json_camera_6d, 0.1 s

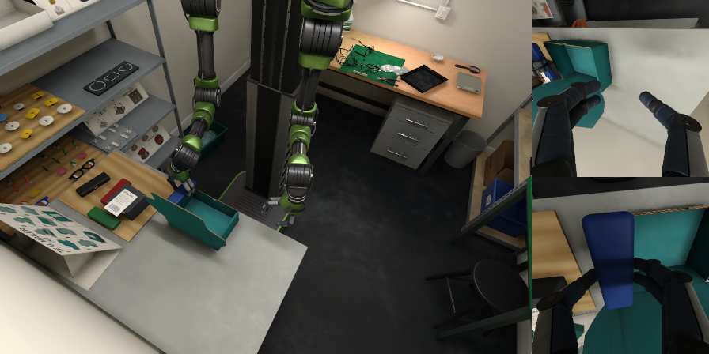R -350 62 1231, -2 72 69, 88 34 -33, 44, tips 0 -38 145, 12 23 146, -12 23 146. L 25 151 1108, -58 48 66, 68 73 8, 54, tips 0 36 145, 12 -35 146, -12 -35 146. Base. Camera 1979, 6 -59 -80
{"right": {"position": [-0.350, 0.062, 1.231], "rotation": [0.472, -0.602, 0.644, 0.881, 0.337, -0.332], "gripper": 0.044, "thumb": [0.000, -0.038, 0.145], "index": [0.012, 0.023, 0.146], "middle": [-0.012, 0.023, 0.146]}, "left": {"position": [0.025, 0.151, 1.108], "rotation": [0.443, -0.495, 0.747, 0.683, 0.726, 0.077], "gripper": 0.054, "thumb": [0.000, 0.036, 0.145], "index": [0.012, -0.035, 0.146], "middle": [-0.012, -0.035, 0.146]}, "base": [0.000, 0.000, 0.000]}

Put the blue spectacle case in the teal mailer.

{"right": {"position": [-0.287, 0.101, 1.213], "rotation": [0.471, -0.604, 0.643, 0.882, 0.332, -0.334], "gripper": 0.029, "thumb": [0.000, -0.010, 0.138], "index": [0.012, 0.003, 0.139], "middle": [-0.012, 0.003, 0.139]}, "left": {"position": [0.025, 0.152, 1.109], "rotation": [0.443, -0.495, 0.747, 0.683, 0.727, 0.077], "gripper": 0.055, "thumb": [0.000, 0.036, 0.145], "index": [0.012, -0.035, 0.147], "middle": [-0.012, -0.035, 0.146]}, "base": [0.000, 0.000, 0.000]}
